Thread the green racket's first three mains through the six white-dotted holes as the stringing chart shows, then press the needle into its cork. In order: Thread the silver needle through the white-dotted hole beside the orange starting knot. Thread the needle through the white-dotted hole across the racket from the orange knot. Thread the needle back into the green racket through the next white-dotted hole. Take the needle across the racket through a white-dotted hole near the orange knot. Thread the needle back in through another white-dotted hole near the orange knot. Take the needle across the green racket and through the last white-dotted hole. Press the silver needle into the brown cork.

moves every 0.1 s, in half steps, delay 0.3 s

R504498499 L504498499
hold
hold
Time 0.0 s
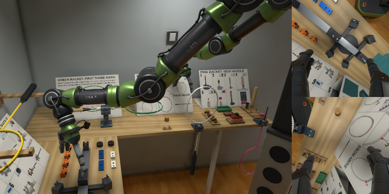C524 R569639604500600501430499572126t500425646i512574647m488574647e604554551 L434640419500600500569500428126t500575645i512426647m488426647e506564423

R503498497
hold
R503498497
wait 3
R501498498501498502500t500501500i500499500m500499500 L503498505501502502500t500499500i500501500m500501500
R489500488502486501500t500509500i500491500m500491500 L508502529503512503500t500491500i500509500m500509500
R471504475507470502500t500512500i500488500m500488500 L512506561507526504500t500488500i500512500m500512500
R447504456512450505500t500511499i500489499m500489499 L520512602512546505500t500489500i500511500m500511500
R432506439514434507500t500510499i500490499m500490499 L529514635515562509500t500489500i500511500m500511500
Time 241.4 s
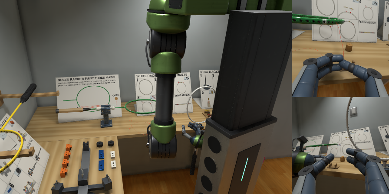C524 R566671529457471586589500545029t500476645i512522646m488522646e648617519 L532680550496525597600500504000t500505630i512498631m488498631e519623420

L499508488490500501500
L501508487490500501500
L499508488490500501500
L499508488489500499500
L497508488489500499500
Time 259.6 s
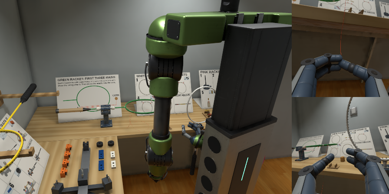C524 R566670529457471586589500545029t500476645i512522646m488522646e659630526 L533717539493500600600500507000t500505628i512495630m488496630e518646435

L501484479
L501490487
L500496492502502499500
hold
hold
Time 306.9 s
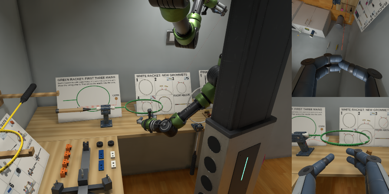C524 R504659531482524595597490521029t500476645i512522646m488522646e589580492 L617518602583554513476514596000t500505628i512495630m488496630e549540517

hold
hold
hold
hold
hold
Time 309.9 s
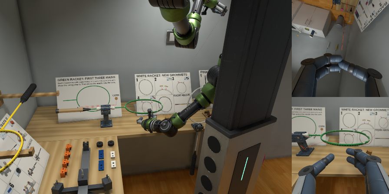C524 R504659531482524595597490521029t500476645i512522646m488522646e589580492 L617518602583554513476514596000t500505628i512495630m488496630e549540517

hold
hold
hold
hold
hold
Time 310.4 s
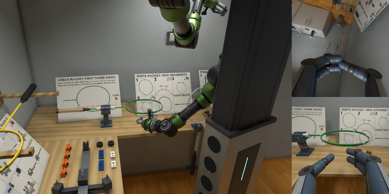C524 R504659531482524595597490521029t500476645i512522646m488522646e589580492 L617518602583554513476514596000t500505628i512495630m488496630e549540517

hold
hold
hold
hold
hold
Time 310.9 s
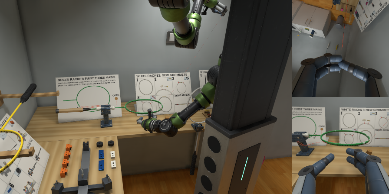C524 R504659531482524595597490521029t500476645i512522646m488522646e589580492 L617518602583554513476514596000t500505628i512495630m488496630e549540517

hold
hold
hold
hold
hold
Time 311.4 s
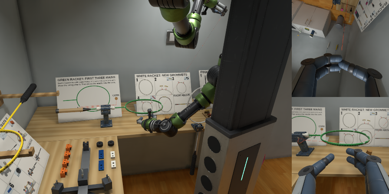C524 R504659531482524595597490521029t500476645i512522646m488522646e589580492 L617518602583554513476514596000t500505628i512495630m488496630e549540517

hold
hold
hold
hold
hold
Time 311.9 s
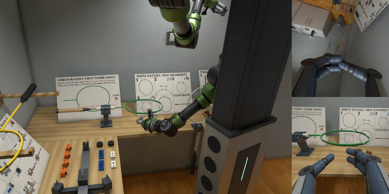C524 R504659531482524595597490521029t500476645i512522646m488522646e589580492 L617518602583554513476514596000t500505628i512495630m488496630e549540517

hold
hold
hold
hold
hold
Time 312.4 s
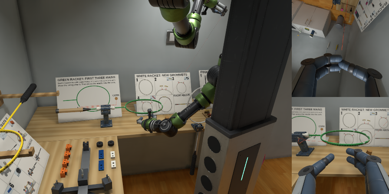C524 R504659531482524595597490521029t500476645i512522646m488522646e589580492 L617518602583554513476514596000t500505628i512495630m488496630e549540517

hold
hold
hold
hold
hold
hold
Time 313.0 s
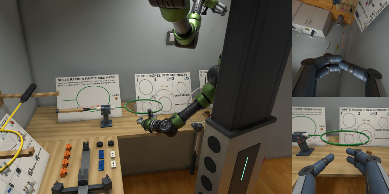C524 R504659531482524595597490521029t500476645i512522646m488522646e589580492 L617518602583554513476514596000t500505628i512495630m488496630e549540517

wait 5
L497502497
L495508495
L490516492
L487522489
L482526486
L480528487
L480530487
L480528489
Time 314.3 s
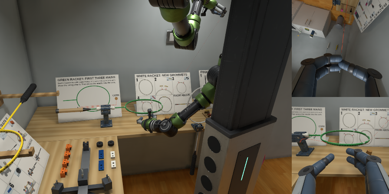C524 R504659531482524595597490521029t500476645i512522646m488522646e589580492 L616520601583554513476514596000t500505628i512495630m488496630e548541516

L483526490
L485522491500502500500
L492516492
hold
hold
